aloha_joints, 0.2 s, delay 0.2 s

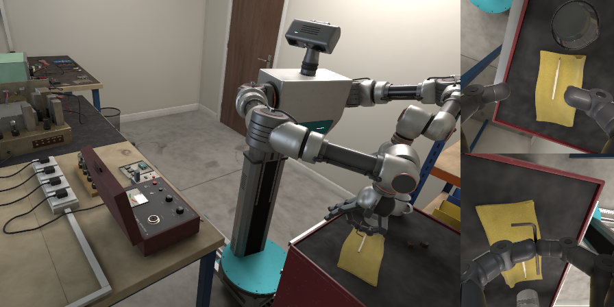R joints 98 28 -99 69 -80 96 10, 614 -184 1128, -11 -7 -99, -86 -50 13, 0, tips 0 -10 129, 23 82 143, 0 5 130, -23 87 141. L joints 112 23 -109 96 -64 77 96, 472 50 1159, -10 -6 -99, 87 49 -11, 49, tips 0 34 130, 23 -99 133, 0 -33 132, -23 -100 131. Torso joints 799. Base. Camera 1005 -841 1682, -76 43 -48, 43 90 11
[1.957, 0.404, -1.907, 1.678, -1.116, 1.348, 1.669, 0.39, 0.000, 0.034, 0.130, 0.023, -0.099, 0.133, 0.000, -0.033, 0.132, -0.023, -0.100, 0.131, 1.719, 0.489, -1.721, 1.211, -1.403, 1.670, 0.183, 0.00, 0.000, -0.010, 0.129, 0.023, 0.082, 0.143, 0.000, 0.005, 0.130, -0.023, 0.087, 0.141, 0.799, 0.000, 0.000, 0.000]

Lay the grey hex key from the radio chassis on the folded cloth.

[1.969, 0.432, -1.903, 1.720, -1.109, 1.359, 1.682, 0.40, 0.000, 0.034, 0.131, 0.023, -0.104, 0.128, 0.000, -0.033, 0.132, -0.023, -0.103, 0.129, 1.611, 0.402, -1.769, 1.190, -1.434, 1.529, 0.258, 0.00, 0.000, -0.007, 0.127, 0.023, 0.083, 0.143, 0.000, 0.001, 0.128, -0.023, 0.092, 0.139, 0.802, 0.000, 0.000, 0.000]
